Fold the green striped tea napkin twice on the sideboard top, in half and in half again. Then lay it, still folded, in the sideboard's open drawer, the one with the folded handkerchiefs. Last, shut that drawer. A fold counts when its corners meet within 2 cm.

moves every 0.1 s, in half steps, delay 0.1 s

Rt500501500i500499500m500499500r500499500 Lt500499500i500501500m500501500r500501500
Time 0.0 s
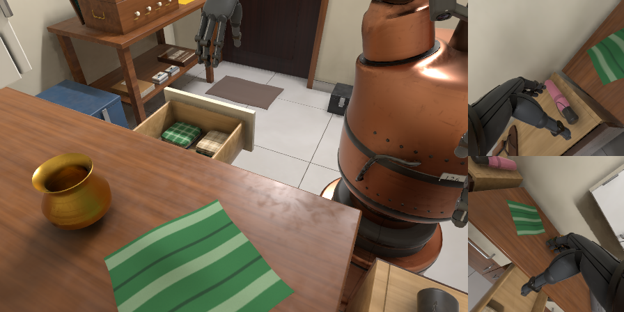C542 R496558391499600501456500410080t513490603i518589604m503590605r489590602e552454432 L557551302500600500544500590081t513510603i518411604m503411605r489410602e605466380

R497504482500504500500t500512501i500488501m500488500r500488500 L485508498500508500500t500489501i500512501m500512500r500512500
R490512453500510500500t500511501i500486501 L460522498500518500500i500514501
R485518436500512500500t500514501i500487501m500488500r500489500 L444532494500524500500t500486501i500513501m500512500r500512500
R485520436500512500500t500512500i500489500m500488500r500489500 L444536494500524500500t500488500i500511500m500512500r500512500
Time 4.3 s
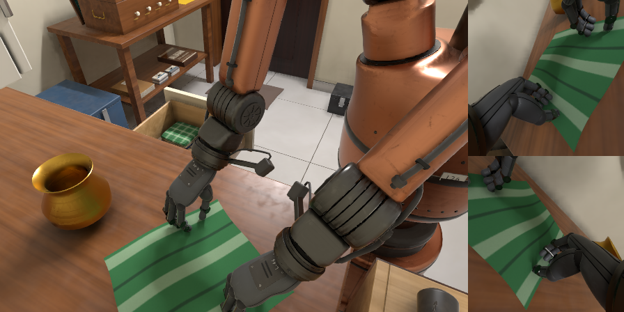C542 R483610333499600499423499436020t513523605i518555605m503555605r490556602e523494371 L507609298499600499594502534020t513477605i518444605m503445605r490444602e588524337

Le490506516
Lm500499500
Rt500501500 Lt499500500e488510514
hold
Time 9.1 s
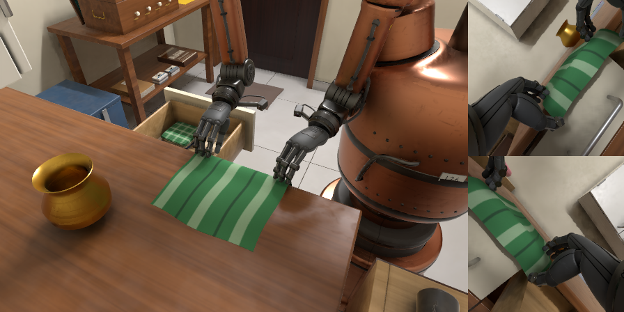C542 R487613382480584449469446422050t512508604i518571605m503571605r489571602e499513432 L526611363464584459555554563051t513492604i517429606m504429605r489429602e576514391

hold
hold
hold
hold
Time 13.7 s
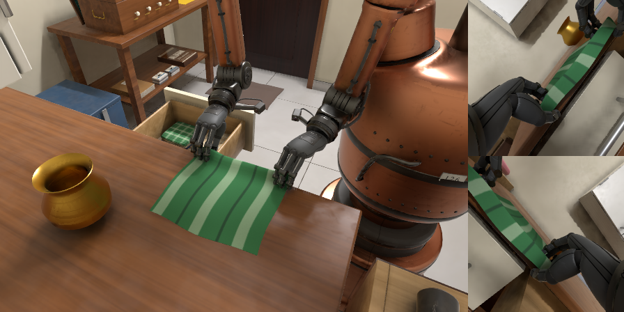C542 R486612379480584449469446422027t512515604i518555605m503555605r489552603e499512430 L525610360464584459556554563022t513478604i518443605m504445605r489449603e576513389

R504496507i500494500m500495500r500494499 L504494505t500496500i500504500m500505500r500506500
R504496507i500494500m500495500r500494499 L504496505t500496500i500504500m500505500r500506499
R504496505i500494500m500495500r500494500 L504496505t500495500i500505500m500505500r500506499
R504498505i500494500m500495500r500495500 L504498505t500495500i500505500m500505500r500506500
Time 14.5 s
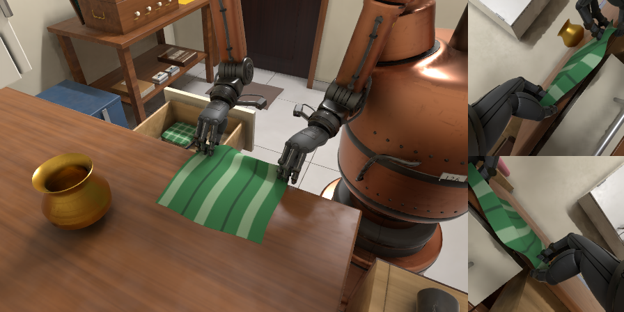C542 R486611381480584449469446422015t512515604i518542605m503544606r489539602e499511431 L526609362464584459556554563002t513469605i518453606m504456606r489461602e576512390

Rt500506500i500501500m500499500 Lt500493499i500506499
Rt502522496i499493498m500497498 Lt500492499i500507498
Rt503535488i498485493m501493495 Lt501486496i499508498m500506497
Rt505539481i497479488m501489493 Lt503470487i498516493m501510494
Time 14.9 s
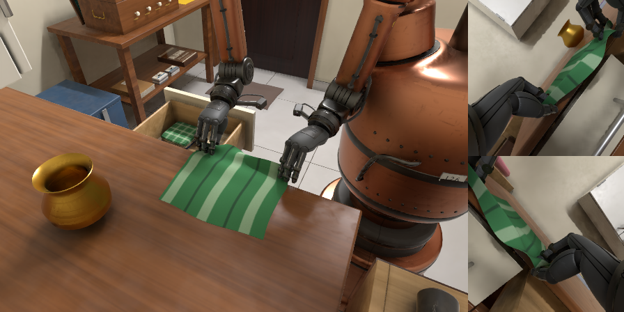C542 R486611381480584449469446422000t513526603i518538604m504539604r489538602e499511431 L526609362464584459555554563000t513469606i518456606m504458607r489462602e576512390

Ri496478487m501490495 Lt505458476i497523488m501515491
Rt505532482m500490495 Lt506456472i497525486m502516490
Rt505533482i496477486m501490495
Rt505534481 Lt506457473
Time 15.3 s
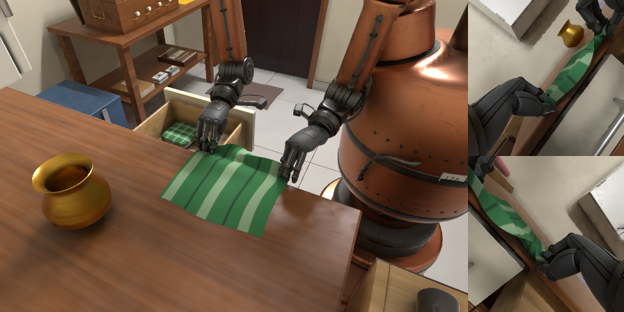C542 R487611381480584449469446422000t512529603i518539605m504536603r489538602e499511431 L526609362464584459556554563000t513467606i518457606m503458607r489462602e576512390

hold
Rt505535481
hold
R500498500
R498492494 L498494492
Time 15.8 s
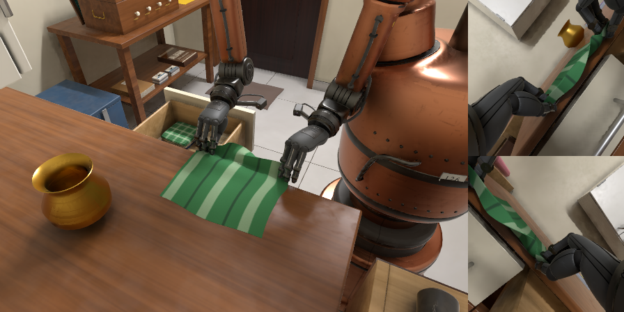C542 R486611381480584449469446422000t512529603i518540605m503536604r489538602e499511431 L526609362464584459555554563000t513466605i518457606m503458607r489462602e576512390

R494486487 L493488485
R492490481 L492490480
R492496480 L489496478
R490498480 L487498477
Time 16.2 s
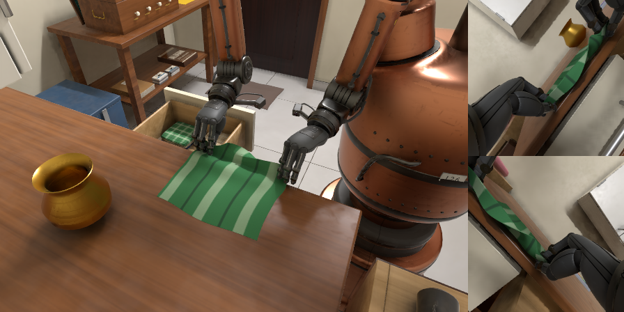C542 R485609378480584449469446422000t512529603i518540605m503536604r489538602e499509429 L524607359464584459555554563000t513466605i518457606m503458607r489462602e576511388

R490496480 L488496474
R492490481 L491490478
R496484487 L493484485
R498490494
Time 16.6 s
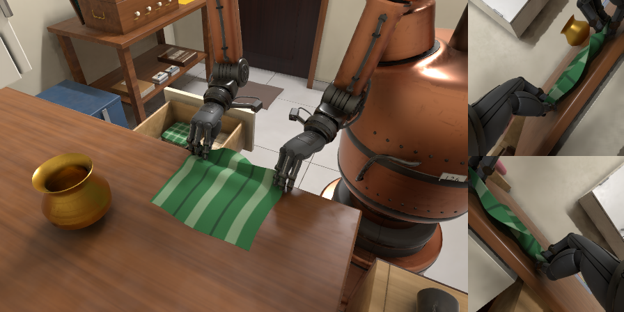C542 R483608374480584449469446422000t512529603i518540605m503536604r489538602e499508427 L522606354464584459555554563000t513466605i518457606m503458607r489462602e577509385

R499496498
L500500500
hold
Rt505534481i496477486 L500498500t506459474i497524487m502515491
Rt503524489i498487493m500500498r499507501 Lt503471485i499514493m501506495r499493501
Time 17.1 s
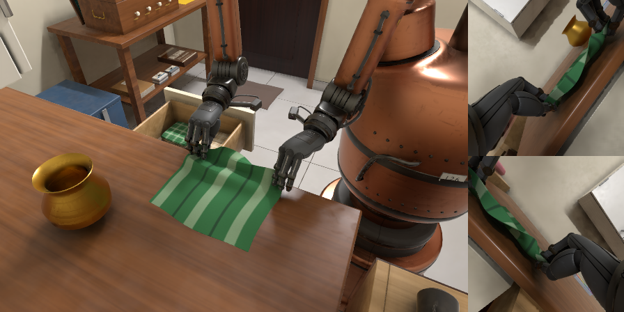C542 R483607374480584449469446422000t512530603i518540605m503536604r489538602e500507427 L522605353464584459556554563000t513466605i518457606m503458607r489462602e577509385

Rt501501499i500508500m500517501r499517501 Lt500498497i500494499m500487500r498483501
Rt500485502i500523501m499526502r499527501 Lt500518499i501481500m500481499r499474501
Rt500481502i500523500m500522501r501518500 Lt501523499i503478499m501479499r500479500
Rt500482502i500520500m501515500r502508499 Lt500523500i501481499r501488499
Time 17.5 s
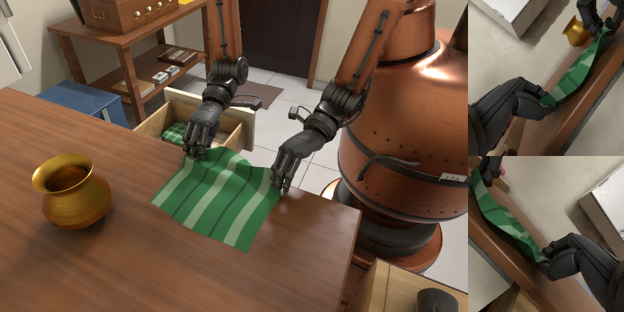C542 R483607374480584449469446422025t513521604i518558606m502558605r488561604e500507427 L522605353464584459556554563023t513477605i518442606m503441606r488439603e577509385

Rt500492500i500508499m501508500r501505498 Lt500510500i500492500r502495499
Rr500504499
Rm500502500
Li500501500
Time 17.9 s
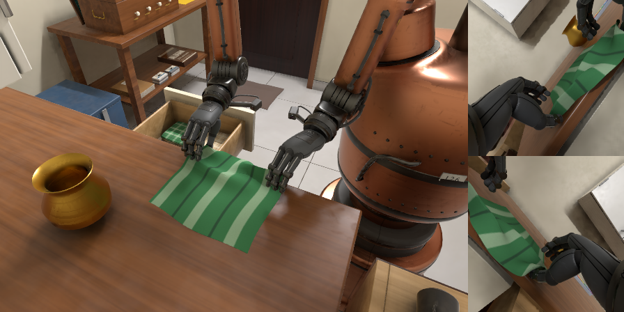C542 R483607374480584449469446422040t513513604i518566605m503566605r489566602e500507427 L522605353464584459556554563041t513488604i518434606m503434605r490434602e577509385

hold
hold
R507498515 L506498513
R512496528 L514498527
R516498533 L517498535
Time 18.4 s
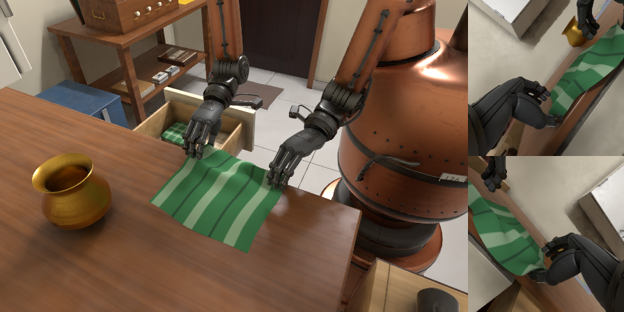C542 R484607377480584449469446422041t513512604i518566605m503566605r489566602e500507429 L523605356464584459556554563041t513487605i518434605m503434605r490434602e577509386

R516502531 L517500535
R514506527 L516504533
R514508525 L516508531
R507504517 L512506517
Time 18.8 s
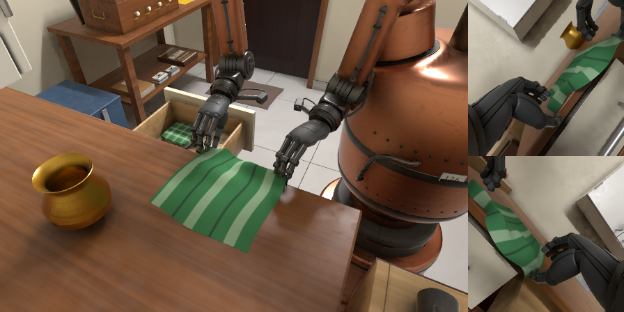C542 R487608382480584449469446422041t513512604i518566605m503566605r489566602e500507431 L526606363464584459555554563041t513487605i518434605m503434605r490434602e577509390

hold
L500500500
hold
R500500500
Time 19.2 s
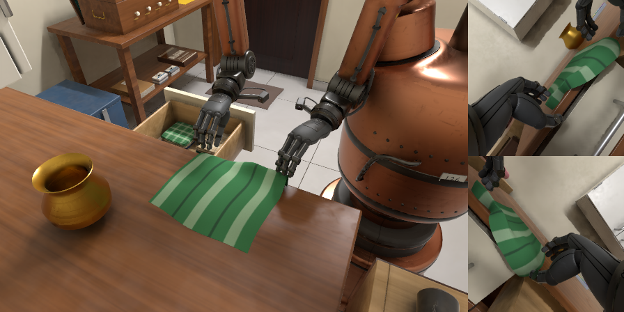C542 R488608384480584449469446422041t513512604i518566605m503566605r489566602e500508433 L527606364464584459555554563041t513487605i518434605m503434605r490434602e577509391

hold
hold
hold
hold
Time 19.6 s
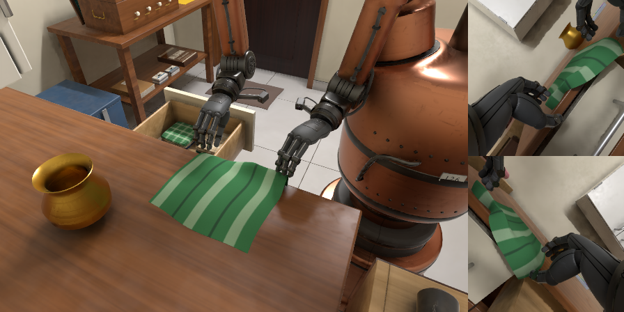C542 R488608384480584449469446422041t513512604i518566605m503566605r489566602e500508433 L527606364464584459556554563041t513487605i518434605m503434605r490434602e577509391

hold
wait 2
R500504500t500495500i500505500m500505500r500505500 L488506487t500504500i500495500m500495500r500495500
R499512498t500484500i500517500m500517500r500516500 L476514476t500516500i500483500m500483500r500484500
R499526498t500478499i500520500m500523500r500523500 L478524475t500523499i500480500m500477500r500477500
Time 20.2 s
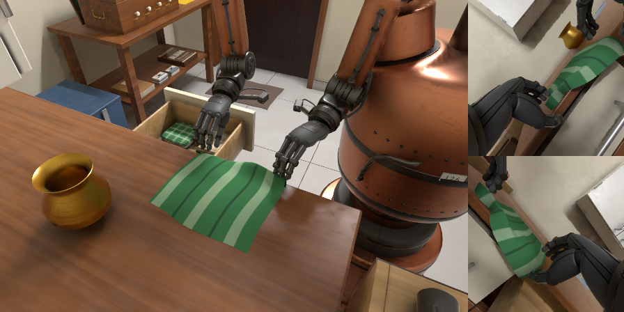C542 R488609384480584449469446422045t513510604i518568605m503569605r489569602e500508433 L525607362464584459555554563045t513489605i518432605m503432605r490431603e577510391

R501534498 L488532481
R500536500i500507499 L497536489i500491498
R501532502t500497499i500504499 L499532498
R501520502 L502520506i500498499
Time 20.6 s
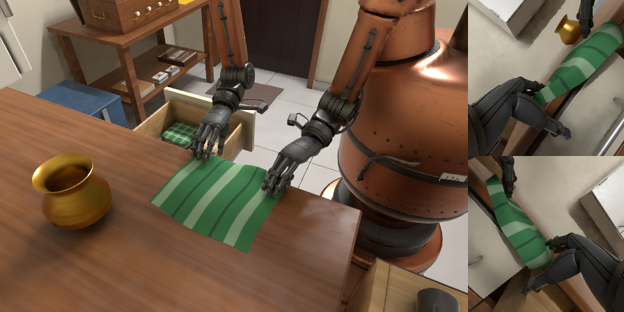C542 R487617383480584449469445422080t513490603i518587605m503589605r489590602e498517432 L522615359464584459556554563081t513511603i518412605m503411605r490410603e575519388

R500510500 L507508510
L509504516
L510502518
Li500499500
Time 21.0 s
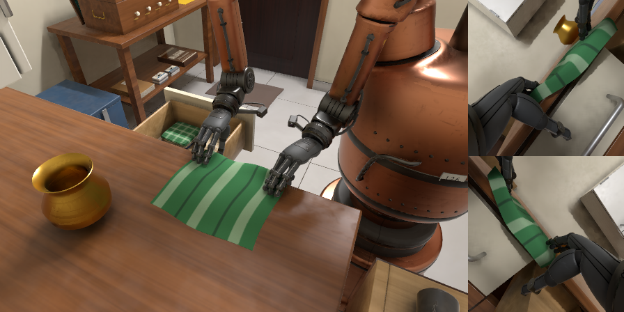C542 R487618383480584449470445422080t512490603i518590604m503591605r489590602e498518432 L524616362464584459555555563081t513511603i518411604m503410605r490410603e575519390

Rm500498501 L503502503
hold
hold
Lm500502500
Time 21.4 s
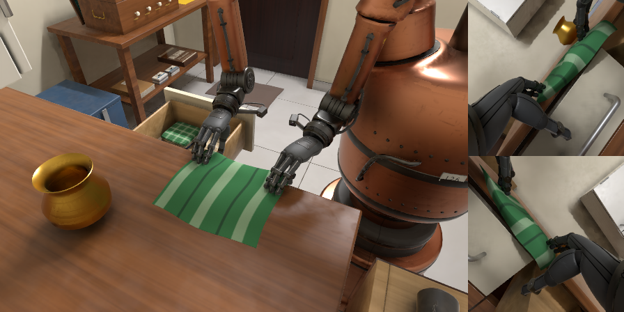C542 R487618383480584449470445422080t512490603i518590604m503591605r489590602e498518432 L524616362464584459555555563081t513511603i518410604m503409605r490410603e575520390

Rm500497501
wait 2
Li500501500m500503500
Lm500503501
Rm500496500 L501500502i500502500
L504502505
L505502511
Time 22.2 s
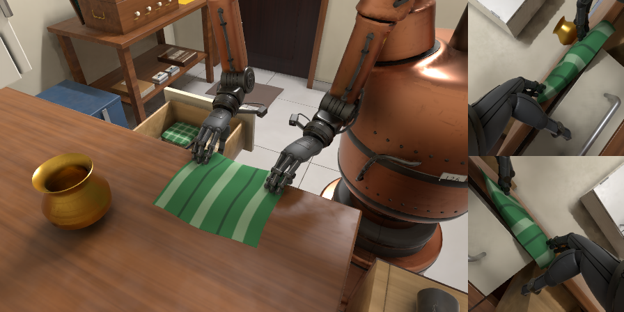C542 R487618383480584449470445422080t512490603i518590604m503590605r489590602e498518432 L524616363464584459555555563081t513511603i518411604m503410605r490410603e575519391

Rm500496501 L506502513
L505502511i501500500
hold
hold
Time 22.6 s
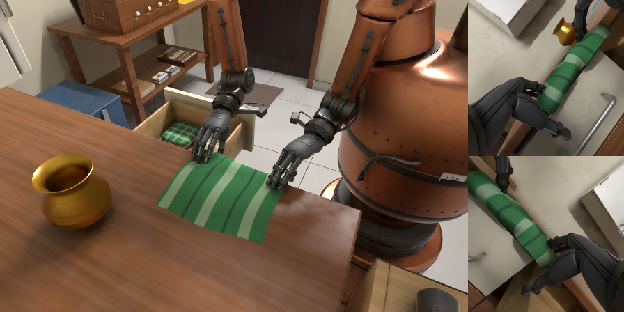C542 R487618383480584449470445422080t512490603i518590604m503590605r489590602e498518432 L525616365464584459555555563081t513511603i518412604m503411605r490410603e575519392

hold
L501502502
hold
Li500499499
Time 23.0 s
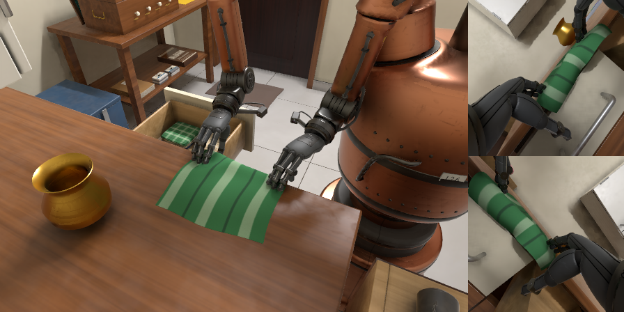C542 R487618383480584449470445422080t512490603i518590604m503590605r489590602e498518432 L525616365464584459555555563081t513511603i518412604m503411605r490410603e575519392

Rm500495501
hold
Lm500501500
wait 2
Li500499499
Li500499499
hold
Rm500495502 Li500498498
hold
Li501497498
Li501497498
Rm501494501 Li501497498
Li500496498
Li500496498
Rm500495500 Li500496498
Li500499499
Li500501500m501502501
hold
Rm500495501 Lm501502501
L500502500m500502501
hold
L499502498
R498502494 L495502489m500502500
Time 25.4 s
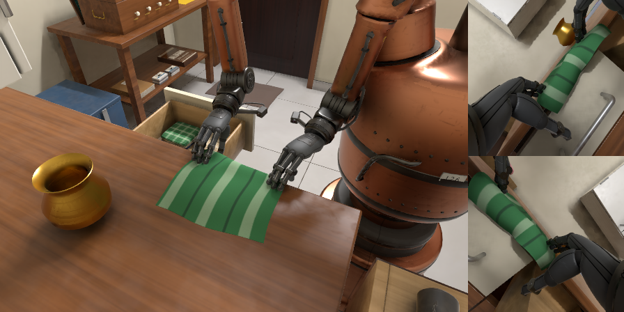C542 R487618383480584449470445422080t512490603i518590604m503590605r489590602e498518432 L525616365464584459555555563081t513511603i518412604m504411606r490410603e575519392

R494502487 L489502478
R493502483 L488504472i500498499
R492502481 L488504472
R492504481m500497501 L488504472
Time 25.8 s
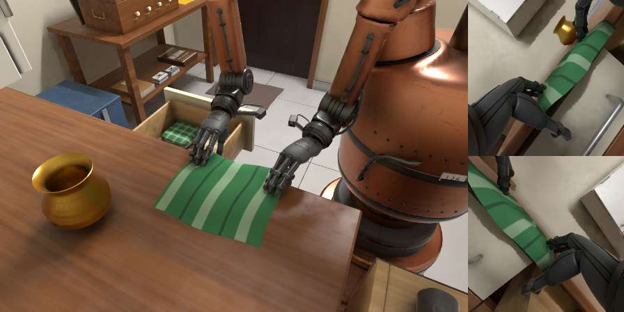C542 R486618381480584449470445422080t512490603i518590604m503588605r489590602e498518431 L523616361464584459555555563081t513511603i518412604m504411605r490410603e575520390

R493504483 L488504474
L493504483i500498499m500501500
Rm500497501 Lm500501500
Lm499500500
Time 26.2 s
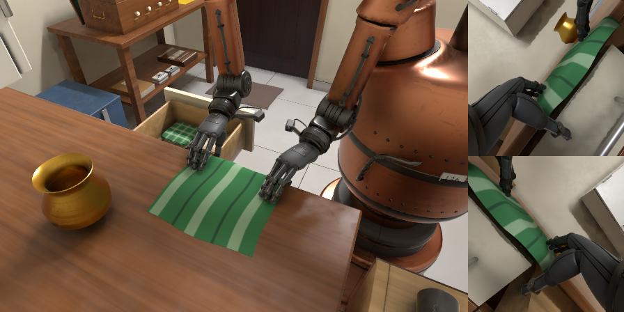C542 R485618379480583449470445422080t512490603i518590604m503589605r489590602e497519430 L521616357464583459555555563081t513511603i518411604m504411605r490410603e575520387

Rm500498501 Li500498499
hold
Lm500501500
R498502499 Li500498499
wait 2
R499502498
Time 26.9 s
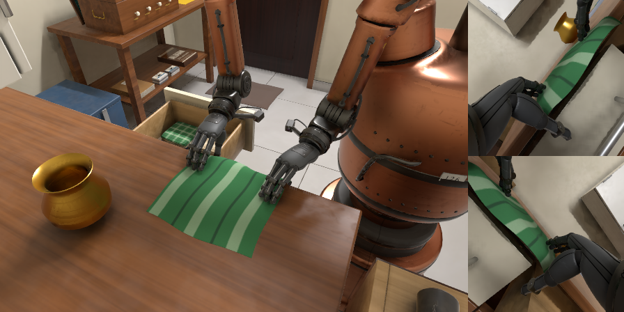C542 R485618378480584449470445422080t512490603i518590604m503590605r489590602e497518430 L521616357464584459555555563081t513511603i518410604m504409605r490410603e575520387

Lm501501501
Li500498498
Li501497498
hold
Li500497498
Li500497498
Li500497498m500502500
Li500496498
Li500496498
Rm500498500
Li500496498m499503501
hold
Li500498499
Rm499497501 Li500501500
hold
Li500501500
L501502498
hold
Lm500503500
Rm500497501
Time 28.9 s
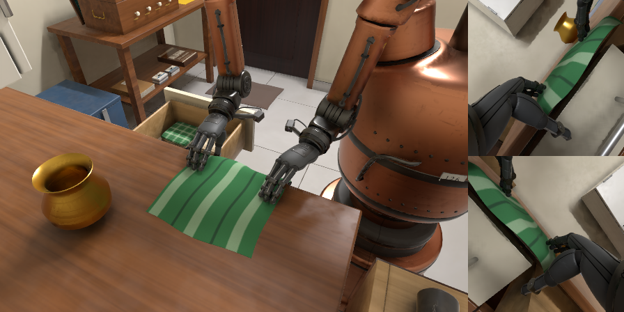C542 R485618378480584449470445422080t512490603i518590604m503590605r489590602e497518430 L521616357464584459555555563081t513511603i518411604m503411605r490410603e575520387

hold
R499496498 L500496500
R499488496 L500488500m500502501
R499486490 L497488505i500498499m500500501
R499492482m500501500 L493492511i500497499m500498500
R499496484m500502499 L495496510
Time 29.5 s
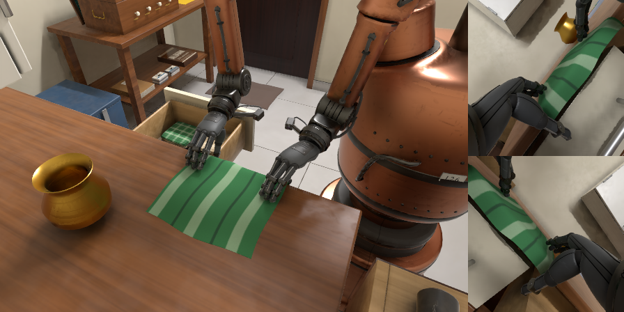C542 R485616377480584449469446422080t512490603i518590604m503587606r489590602e498516428 L521614357464584459556554563081t513511603i518414605m503412606r490410603e575518387

hold
hold
Rm500501500
hold
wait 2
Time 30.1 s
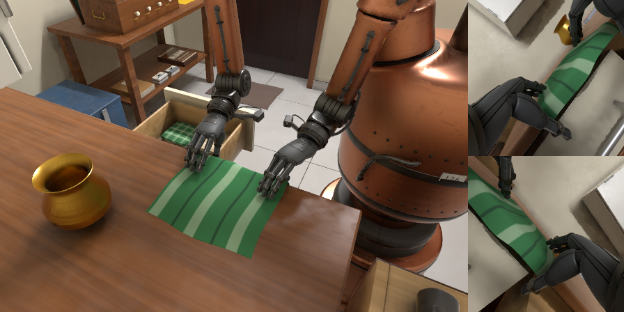C542 R485616375480584449469446422080t512490603i518590604m503590605r489590602e498516428 L520614358464584459556554563081t513511603i518412605m503411605r490410603e575518388

hold
hold
R500500500
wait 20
R500506500 L500506500
R500512500 L500512500
R499512498 L499510498
R499506496 L497506497
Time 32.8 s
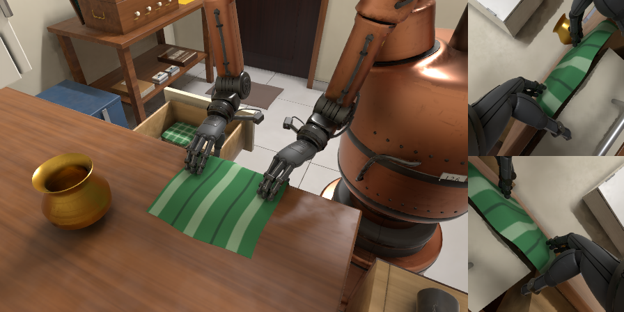C542 R485618375480584449469446422080t512490603i518590604m503590605r489590602e497518428 L520616358464584459556554563081t513511603i518412605m503411605r490410603e575520388

R497502490 L495504491
R493500485 L493502485
R494498487 L496500487
R498494494 L498496494i500499500
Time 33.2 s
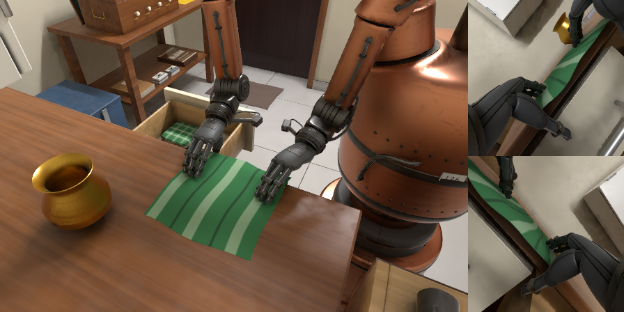C542 R483618373480584449469445422080t512490603i518590604m503590605r489590602e497518427 L519616356464584459555555563081t513511603i517411604m503410605r490410603e574520386

R501488502m501498500 L502490499
R504484505m500499500 L504484505
R508484514 L508484514
R511488522m500501500 L511488522
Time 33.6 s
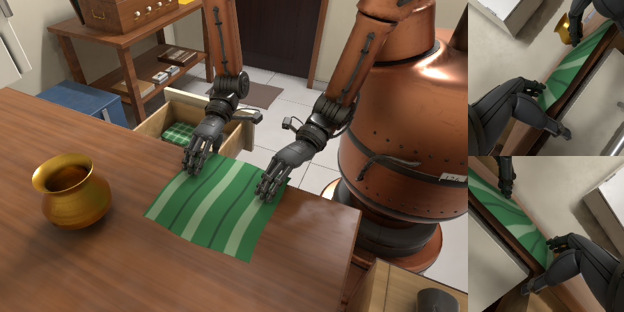C542 R484615374480584449469446422080t512490603i518590604m503589605r489590602e498515427 L520613357464584459556554563081t513511603i518411604m503411605r490410603e575518387

R508494519 L507494517
hold
hold
hold
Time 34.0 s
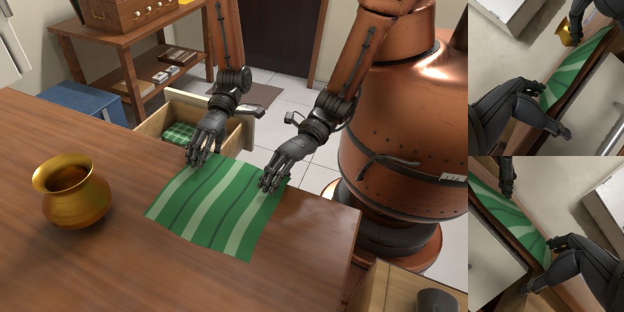C542 R485615377480584449469446422080t512490603i518590604m503590605r489590602e498515429 L521613359464584459556554563081t513511603i518411604m503411605r490410603e575517388

hold
hold
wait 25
R499498498t500511501i500491501m500493500r500493500 L499494498t500488501i500509501m500507500r500507500
R499496498t500517501i500485501m500488500r500488500 L499490498t500483501i500515501m500512500r500512500
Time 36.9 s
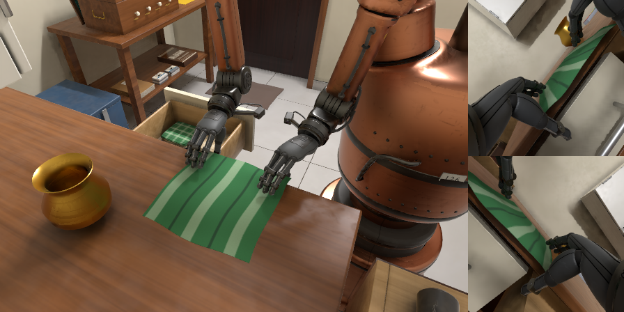C542 R485615377480584449469446422080t512490603i518589604m503590605r489590602e498515429 L521613359464584459556554563081t513511603i518411604m503411605r490410603e575516388

Rt500516501i500486501m500488500r500489500 L499492498i500514501m500512500
R502498499t500513500i500488500m500488500r500489500 Lt500488500i500512500m500512500r500510499
R502498499t500506500i500489500m500488500r500488500 Lt500494500i500510500m500512500r500511500
R500496500t500506500i500495500m500489500r500489500 L500498500t500494500i500504500m500510500r500511500
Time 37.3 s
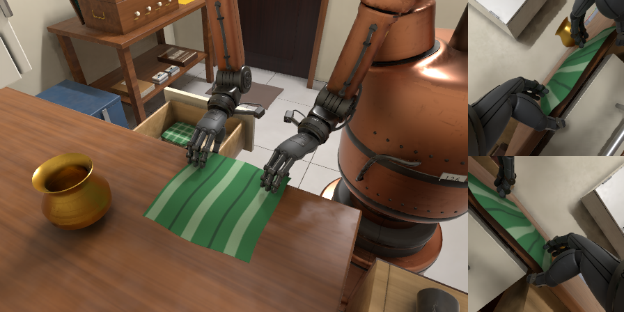C542 R485614376480584449469446422052t513508604i518572605m504575605r489575602e498514428 L520611359464584459556554563053t513492604i517429606m503426605r490424602e575516388

R500492500i500496500m500495500r500495500 L500492500t500496500i500504500m500505500r500505500
R500488500m499500500r500497500 L500486500t500496500m500500499r500504500
R501484498t501511498i499492499m500498499 L499484498t500486498i500509499m500502499
R499482498t500504500i500497500m500498500r500494500 L499484498t500496500i500503500m500502500r500505500
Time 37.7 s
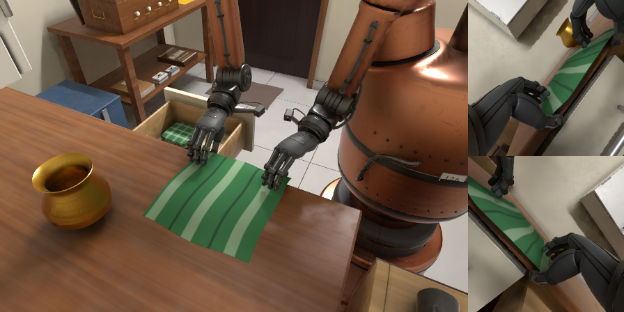C542 R485612376480584449469446422041t513513604i518566605m503568605r489567602e498512428 L520609359464584459556554563041t513487604i517434605m503432605r490433602e576513388

R499482496t501510498i500494499m500495499r500493500 L499484496t500502500i500499500r500501500
R498482494t499497501i500504501m500499501r500501500 L499486496t500506501
R499488496i500504500
Rt499496501
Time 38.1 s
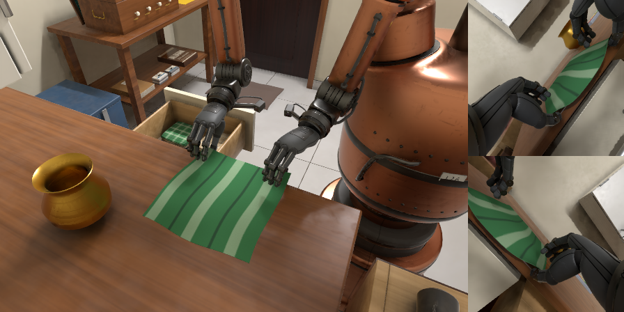C542 R485608376480584449469446422036t513515604i518563605m503565605r489563602e499508428 L520606358464584459556554563039t513486604i517435605m503435605r490435602e576511387

Rm500501500
Rt500497500 L500498500
Rt500504500i500495500m500494500r500495500 Lt500494500i500505500m500505500r500505500
R500498500t500505500m500495500 L500496500
R501496502m500495500r500495500 L501496502i500505500m500505500r500505500
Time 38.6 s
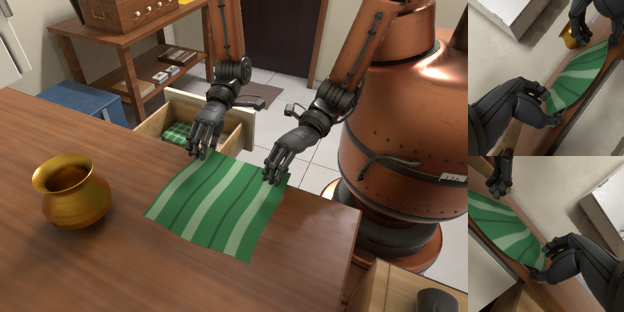C542 R485608375480584449469446422039t512513605i518565605m503565605r489565602e499508428 L520606358464584459556554563038t513486605i517435605m503436605r490435602e576511387

Rt500502500i500496500m500494500r500494500 L501496502t500495500i500505500m500505500r500505500
R500498500t500500499i500496501r500494500 Lt500495500i500505500m500505500r500505500
Rt500499500i500496501m500494500r500494500 Lt500495500i500505500m500505500r500505500
Rt500499500i500495500m500494500r500494500 Lt500495500i500505500m500505500r500505500
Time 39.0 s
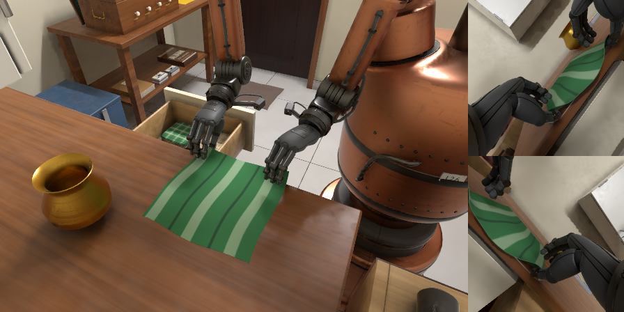C542 R485608376480584449469446422028t513517604i518559606m503556606r489557602e500508428 L520606358464584459556554563023t513479605i517443605m503443605r490443602e576510387

Ri500492499m500494499r500494500 Lt500495500i500505500m500505500r500505500
Ri500493500m500494500r500494500 Lt500495500i500505500m500505500r500505500
Ri500494500m500494500r500494500 Lt500495500i500505500m500505500r500505500
Ri500495500m500495500r500494500 Lt500495500i500505500m500505500r500505500
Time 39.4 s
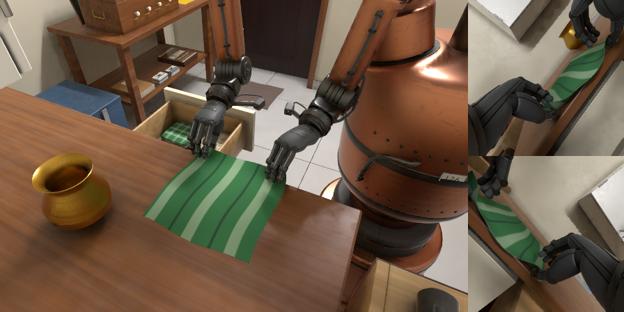C542 R485608376480584449469446422022t512516605i518551606m503549605r489550603e500508428 L520606358464584459556554563012t513473605i517449605m503449605r490449602e576510387

Ri500493500m500494500r500494500 Lt499494500i500506500m500505500r500506500
Ri500494500m500494500r500494499 Lt499494500i500506500m500505500r500506500
Ri500493499m500494500r500494499 Lt500494500i500506500m500505500r500506500
Rt500503499i500494498r500495500 Lt500494500i500506499m500506500r500506500
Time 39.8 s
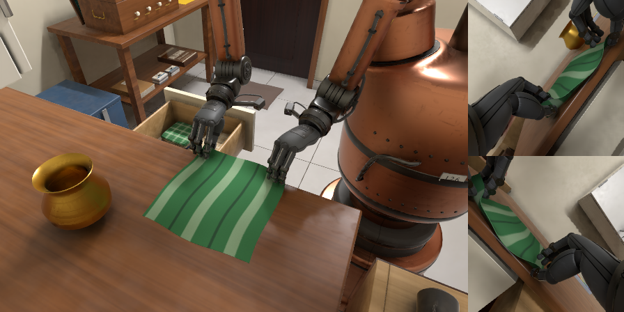C542 R485608376480584449469446422015t512516605i518544606m503542606r489543602e500508428 L520606358464584459556554563000t512467605i517455606m503455606r490456603e576510387

Rt501514497i499493497m500497498 Lt500492499i500507498m500506499r500505499
Rt502527492i498487494m501495496r500498500 Li500504499m500502499
Rt500507501i500499500m500498500 Lt502476491i499514494m501508496
Rt500502501i500503501m500501501 Lt505462481i497522489m501512493r500501500
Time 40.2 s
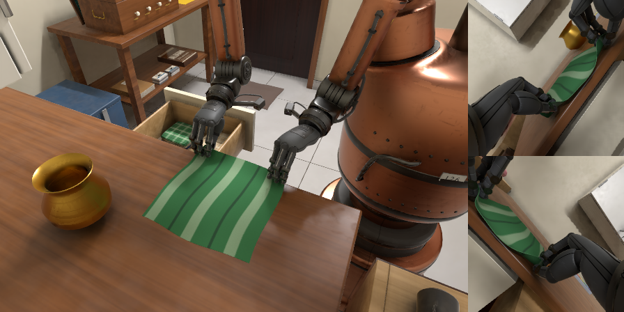C542 R485608376480584449469446422000t513526603i518538604m504538603r489539602e500508428 L520606358464584459556554563000t512467606i518456606m503457606r490461602e576510387

R501496502t502518495i498491496m500495498 Lt507454472i494527485m501515492
R503490503t504533484i497482490m501490494 Lt507457473i492523487
R503492503t505537479i497479487m502488493 Li494525486
R501496502t505536479i496479487m502490494
